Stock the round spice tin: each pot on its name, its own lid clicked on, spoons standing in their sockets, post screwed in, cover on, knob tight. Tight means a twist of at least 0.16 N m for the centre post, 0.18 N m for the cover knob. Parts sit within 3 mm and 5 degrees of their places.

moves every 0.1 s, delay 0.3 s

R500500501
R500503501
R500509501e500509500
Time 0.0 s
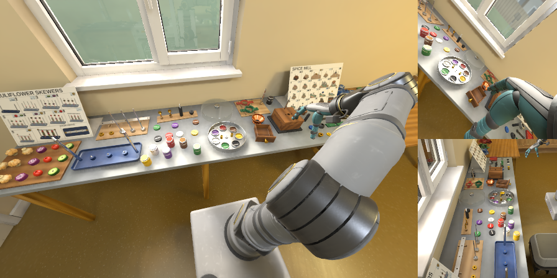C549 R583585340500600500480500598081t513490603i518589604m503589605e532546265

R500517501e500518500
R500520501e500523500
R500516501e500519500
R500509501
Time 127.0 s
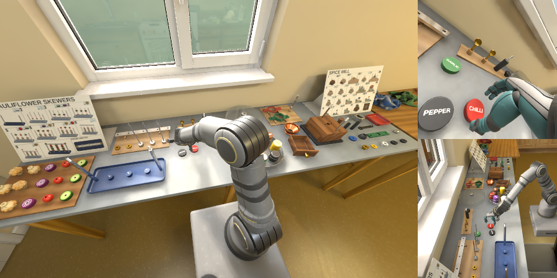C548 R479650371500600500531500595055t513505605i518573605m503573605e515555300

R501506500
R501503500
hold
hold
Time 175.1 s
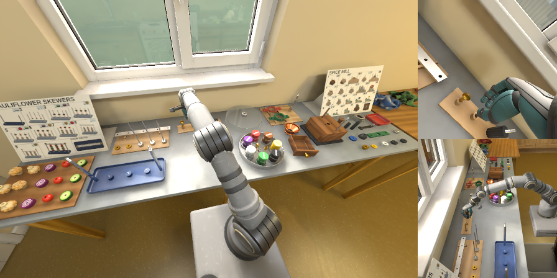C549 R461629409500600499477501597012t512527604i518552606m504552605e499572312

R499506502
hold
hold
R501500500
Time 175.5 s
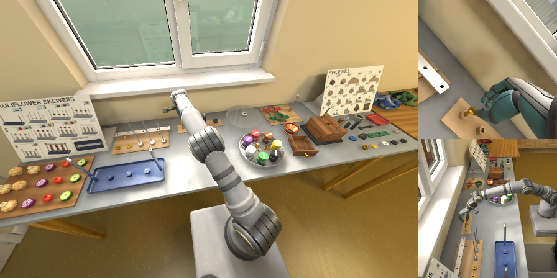C549 R457632410500600500477500597012t512527604i518552606m504552605e497577314

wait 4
R502500500
hold
hold
hold
Rt501497500i500503500m500503500
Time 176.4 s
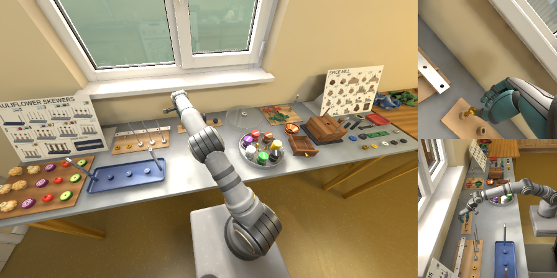C549 R457632410500600500477500597012t512527604i518552606m504552605e497576314

hold
R501504499500498500500
R502509499500497500500t500499500
R502513499
R501515500
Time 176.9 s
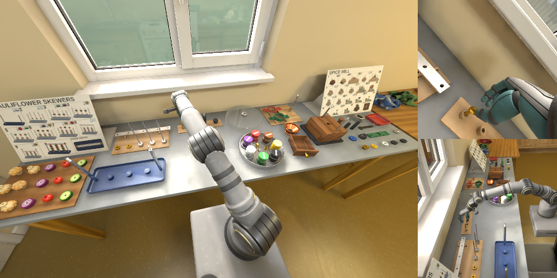C549 R457633410500600500477500597017t513525604i518554605m504554605e497576314

R501514500
R500510500
R501506500
hold
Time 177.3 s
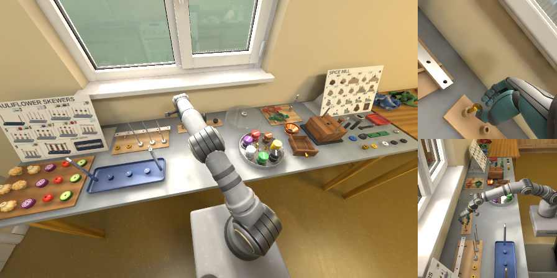C549 R458638410500600500474500597017t513524604i518554606m504554605e497577314

R501502500
hold
hold
hold
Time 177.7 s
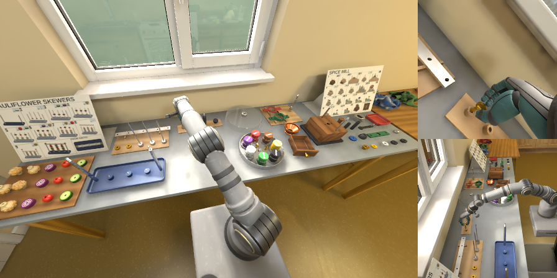C549 R458639410500600500474500597017t513524604i518554606m504554605e497577314

Rt500503500i499496500m500497500
Rt500505500i499494500m500495500
hold
Rt500504500i500494500m500495500
Rt500504500i500494500m500495500
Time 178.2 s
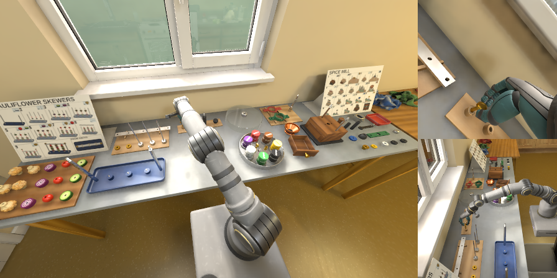C549 R458640410500600500474500597013t513526604i518552606m504552605e496577314

Rt500504500i500494500m500495500
Rt500499500i500499499m500495500
Rt500502499i500495498m500499499
Rt501507498i500493498m500499499
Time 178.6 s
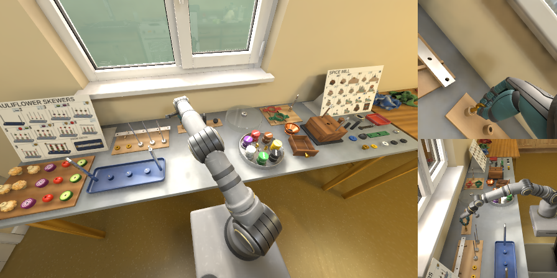C549 R458639410500600500474500597005t513529605i518547607m504547606e496577314

Rt501511497i500493498
Rt501509497i500495498
Ri499494498
Rt501508498
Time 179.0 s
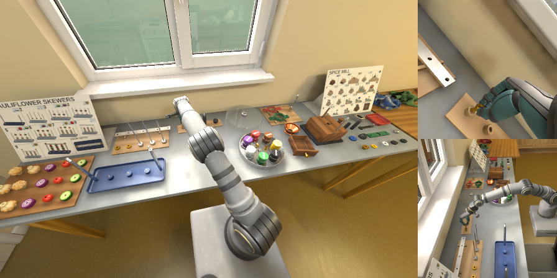C549 R458639410500600500474500597003t513529605i518545606m503546605e496577314

R501494500
R501485500
R503476500500499500500
R507470498500498500500
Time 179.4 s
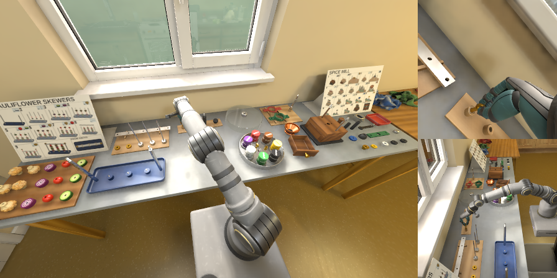C549 R458639410500600500474500597003t513530605i518546606m503546605e497577314

R520469494500494500500
R538472488500489500500
R556478481500484500500
R568483476500480500500t502508497i499493497m500498499
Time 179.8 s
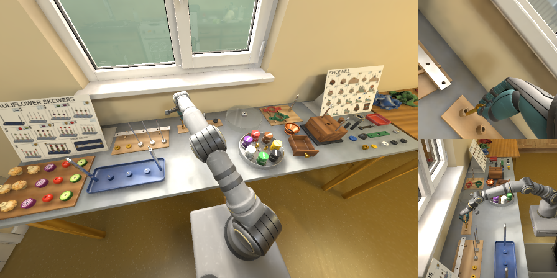C549 R460631409500600500472500596003t512530605i518546606m503546605e499573313

R575488473499476500500t502509497i499492497
R578491472499473500500t502510497
R579493472499471500500
R579494472500469500500e540488489
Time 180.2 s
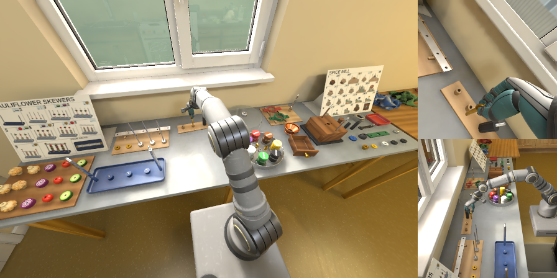C549 R481624402500600500452500588003t512530604i517546606m503546605e515559307

R580494473500469500500t502509497e533494493
R580495473500468501500
R580495473499468501500
R580495473499468501500
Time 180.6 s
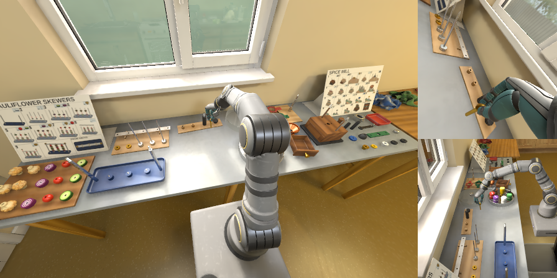C549 R507622393501600501425500567003t513531605i517546606m503546605e530554302

R581495473499469500500
R581495473499470500500
R581497473499471500500
R581500472499473500500
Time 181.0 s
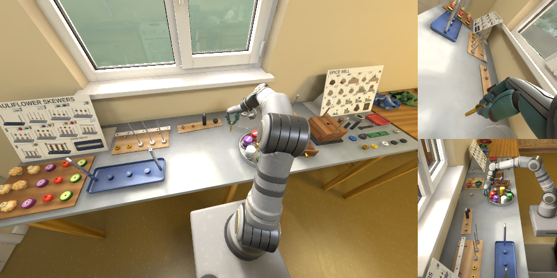C549 R534620384500600501406500535003t513531604i517546606m503546605e540555304

R578506473499476500500
R572513475499479500500
R557521480499484500500
R537527487499490499500
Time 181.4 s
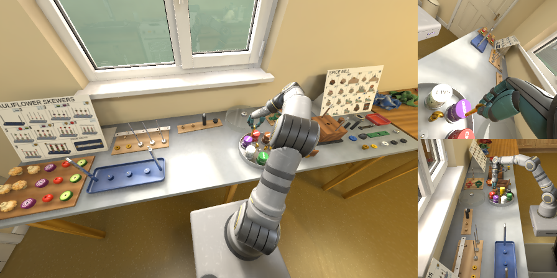C549 R561620375500600501400500504003t513531604i517546606m503546605e550562308

R519525493499495499500
R507519498
R502511500
R501506500
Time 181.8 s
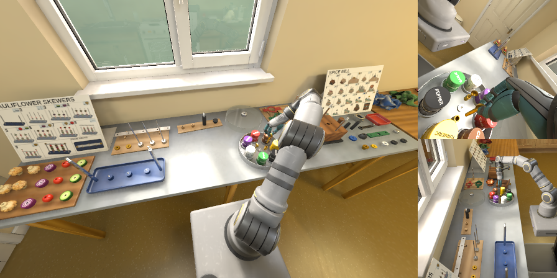C549 R576628369500600501401500489003t513531604i517546606m503546605e558569312

hold
R500501500
hold
hold
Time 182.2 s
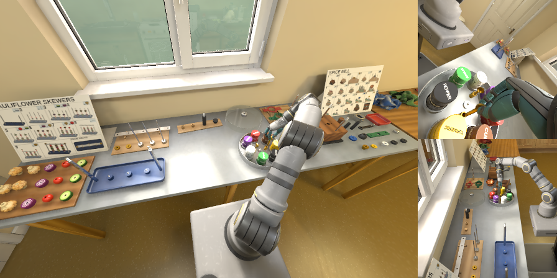C549 R577631369500600500401500489003t513531604i517546606m503546605e558569312

hold
hold
R499500500
R498500500
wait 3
R502504501499500504500
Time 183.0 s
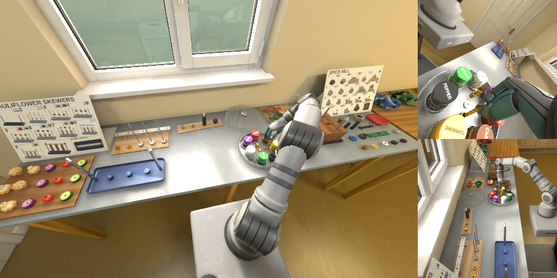C549 R576631369500600500401500489003t513531604i517546606m503546605e558569312

R503508501499501507500
R503512501499501507500
R502513501
R500514500
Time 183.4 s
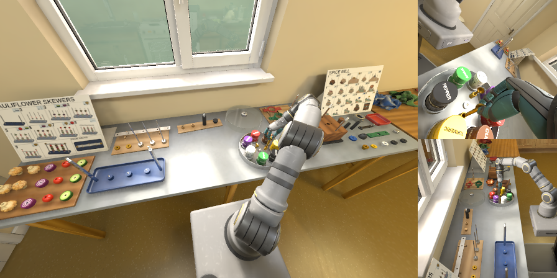C548 R577633370497600499401496489003t513531604i517546606m503546605e560572314

R500514500
R500513500
R500511500
R500507500
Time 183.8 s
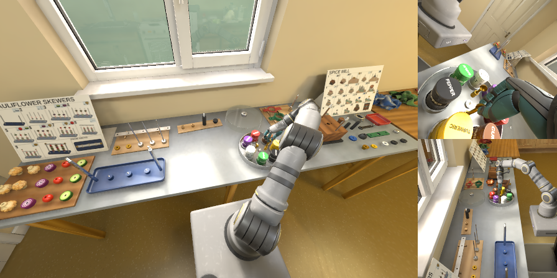C549 R577637369493600499401493490003t513531604i517546606m503546605e561574314

hold
hold
hold
Rt501507498i500493497
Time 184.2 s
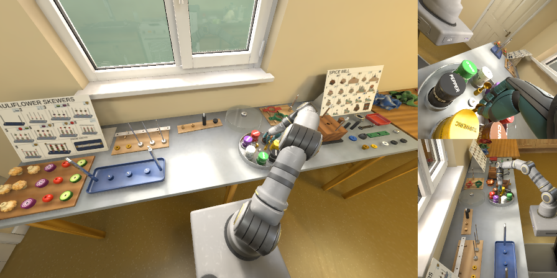C549 R577640369493600499401493490003t513531604i517546606m503546605e562575315

Rt500502499i500498499m500499499
Rt500499500i500501500m500501500
R500500500500501500500t500499500i499502500m500502500
Rt500498500i499502500m500502500
R500498500t500498500i500502500m500503500
R500491500t500496500i500504500m500504500
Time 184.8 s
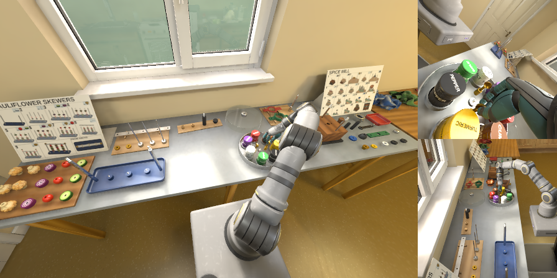C549 R577640369493600499401493490005t512529605i518547606m503547605e562574315

R499484501500499500500t500498500i500505500
R494481504500501500500i500504499
R486481508500503500500t500501500i500502499
R471484516500508500500i501500499
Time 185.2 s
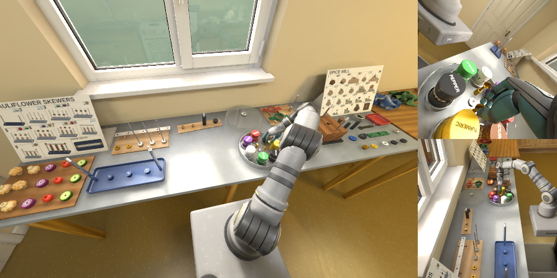C549 R577639369493600499401493490011t512527605i517550606m503550605e561574314

R456485525500513499500
R441486533500519499500
R433487538500524499500
R429488540500527499500
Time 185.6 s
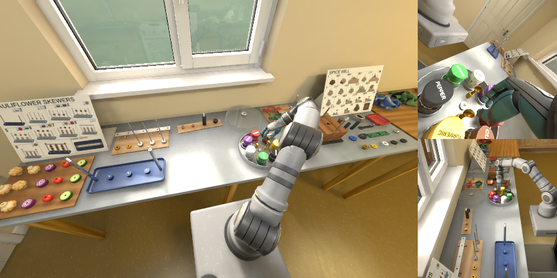C548 R572633374493600500400493496013t512527605i518552605m503552605e558570314

R428489541500529498500
R427490542500531498500e463485497
R426490542500532498500
R427490542500532499500
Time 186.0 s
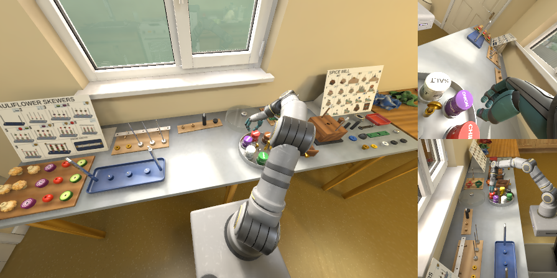C549 R549628386495600501403495523012t512527605i518552605m503552605e547563312

R427490542500531499500
R427490542500530499500
R427491542500528499500
R432493539500524499500
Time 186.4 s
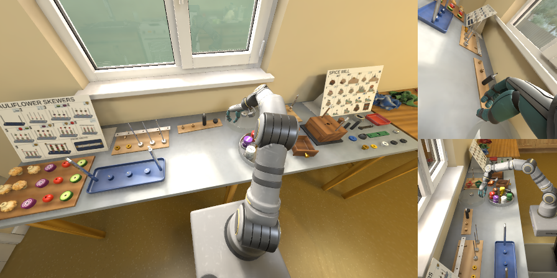C549 R524625400498600500417498556012t512527605i518552605m503552605e535561313

R440496535501519499500
R456501526501513499500
R472506517501509499500
R486508509
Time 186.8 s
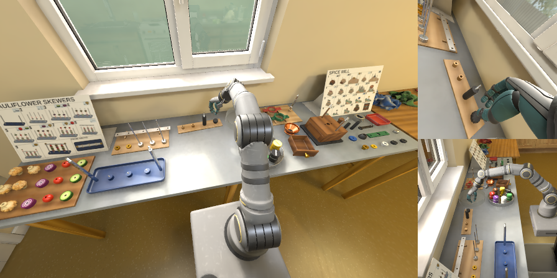C549 R501623413499600499439500579012t512527605i518552605m503552605e522567318

R494508504
hold
R500503500
hold
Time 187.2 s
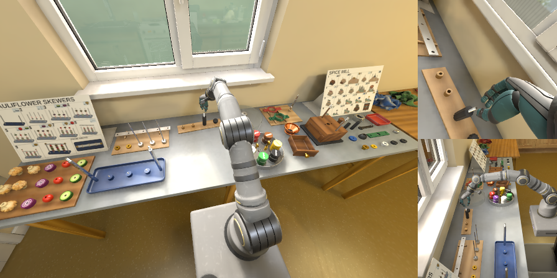C549 R491625419500600500447501585012t512527605i518552605m503552605e517572321

hold
R501500500
hold
hold
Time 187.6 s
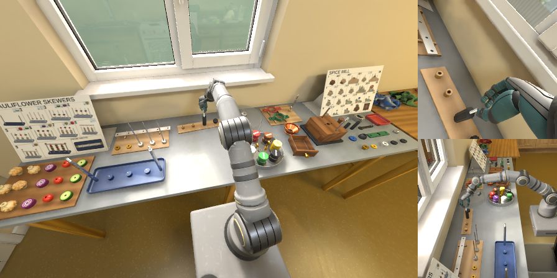C549 R491626419500600500447500585012t512527605i518552605m503552605e517572321

hold
hold
R501499500
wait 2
R502505500t500494500i500505500m500506500
R502511501t500489500i500510500m500511500
R502519501
R501524501
R501526500
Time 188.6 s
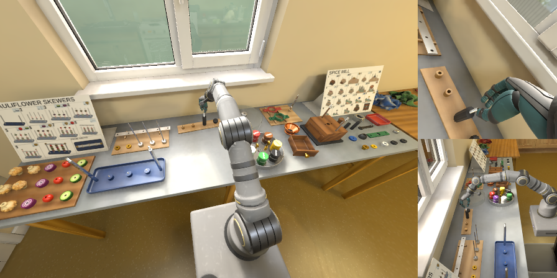C549 R491627419500600500447500585017t512525605i518554605m503554605e517573321

R501524500
R501518500
R501511500
R500506500
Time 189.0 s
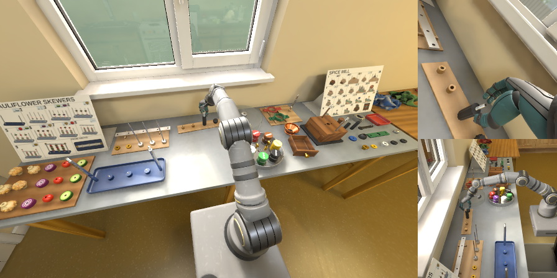C549 R491635419500600500447500585033t512516605i518562605m503562605e518574322

R500503500
R500502500
hold
hold
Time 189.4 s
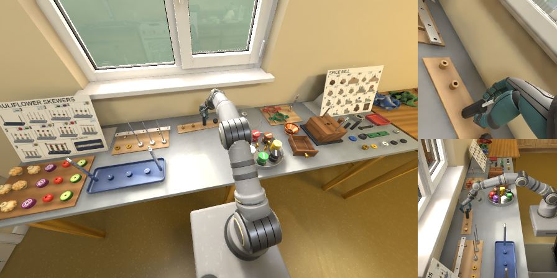C549 R491638419500600500447500585033t512516605i518562605m503562605e518575323

hold
Rt501504500i500498500m500497500
Rt501506500i500496500m500495500
hold
Rt500505500i500496500m500495500
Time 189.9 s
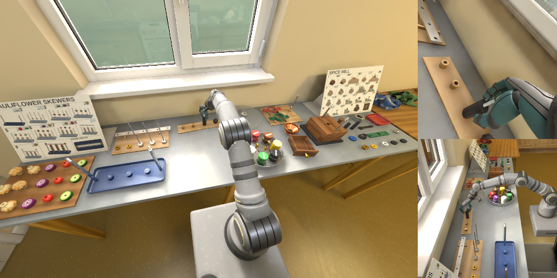C549 R491639419500600500447500585033t512517605i518562605m503562605e518575323

Rt500504500i500496500m500495500
Rt500504500m500495500
Rt500499500i500501500m500495500
Rt500501500i499500500m500499500
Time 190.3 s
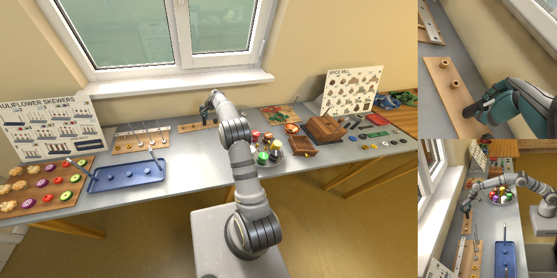C549 R491639419500600500447500585022t513522605i518557605m503556605e518575323

Rt500508498i499496499m500499499
Rt501515496i499492498m500497498
Rt501510497i500495499m500498499
Rt501510497i500494498m501496498
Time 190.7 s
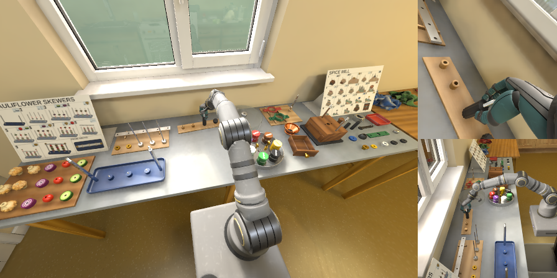C549 R491639419500600500447500585020t513522605i518557605m503554606e518575323

Rt501510497i500493498
R501495500t501511497i500492498
R501486499t501512497m500496499
R507478498500498501500
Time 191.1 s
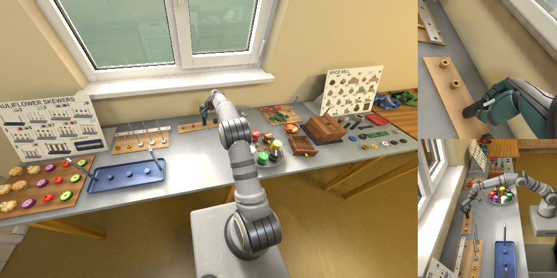C549 R491639419500600500447500585018t513524604i518556605m504554605e518575323

R517474496500495501500
R535475492500490500500t501513496i499492498m500495498
R555478487500484500500
R569479481500479500500t501514496i499491498
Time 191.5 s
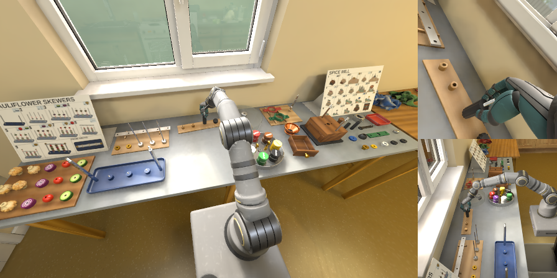C549 R493633419500600500445500584018t513524604i518556605m503554605e519573322

R577480477500474500500t501515495i499490497m500494498e541493495
R578480471500471500500e539497496
R577480466499469500500
R574479459499467501500i500490497m501495498
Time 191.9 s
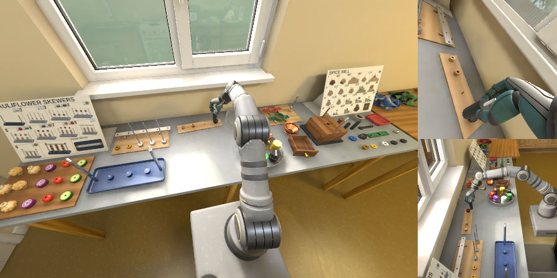C549 R514626413500600500429500570018t513525604i518556605m503554605e531568320

R571479453499467501500
R567480447499466500500
R562480442499467500500
R557480439499469500500
